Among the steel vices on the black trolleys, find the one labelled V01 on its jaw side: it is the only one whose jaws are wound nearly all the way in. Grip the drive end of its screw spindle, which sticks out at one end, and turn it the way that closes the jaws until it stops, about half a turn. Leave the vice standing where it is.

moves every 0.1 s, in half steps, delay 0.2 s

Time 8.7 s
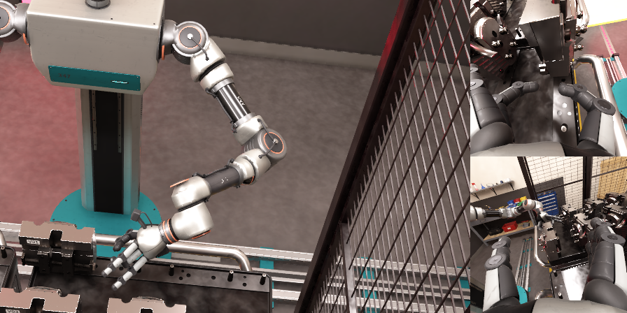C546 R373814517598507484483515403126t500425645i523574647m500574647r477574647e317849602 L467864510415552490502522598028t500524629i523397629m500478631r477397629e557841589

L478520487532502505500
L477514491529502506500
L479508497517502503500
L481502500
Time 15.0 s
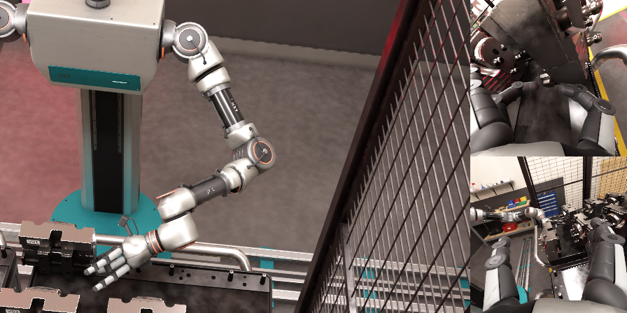C546 R373814517598507484483515403126t500425645i523574647m500574647r477574647e317849602 L457869507412543479504550587029t500524629i523398629m500478631r477398629e554848592

L500498500535500500500
L498498499536502498500
L498500499536502498500
L499500497536500498500
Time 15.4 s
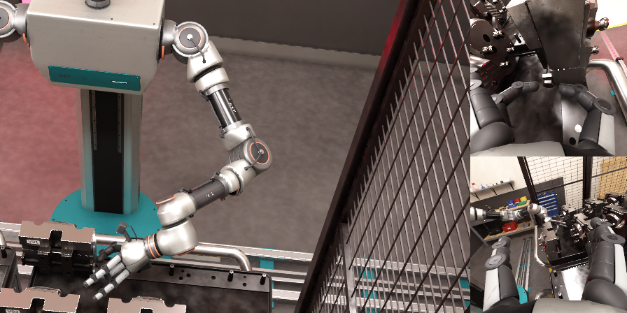C546 R373814517598507484483515403126t500425645i523574647m500574647r477574647e317849602 L457869507412547492504524597029t500524629i523398629m500478631r477397629e550845587

L498500499536500498500
L498500499533500499500
L498500499520500498500
hold
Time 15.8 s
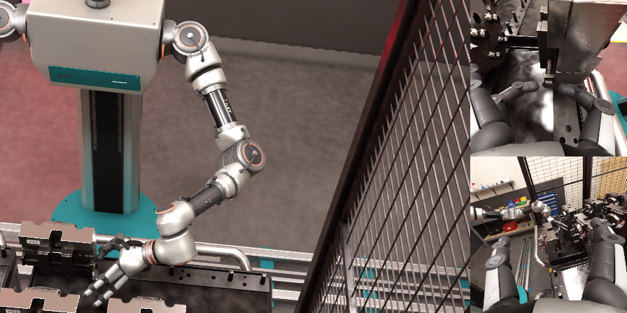C546 R373814517598507484483515403126t500425645i523574647m500574647r477574647e317849602 L457869507412548505504498600029t500524629i523398629m500478631r477397629e545842582

hold
hold
Lt500495500m500506499
hold
hold
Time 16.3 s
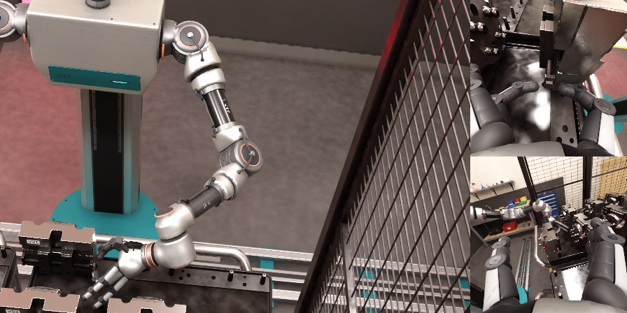C546 R373814517598507484483515403126t500425645i523574647m500574647r477574647e317849602 L457869507413549506504495600027t500524629i523398629m500479631r477397629e545841581

Lt500497500m500505500
Lt500497500m500505500
Lt500497500m500505500
Lt500496500m500499500
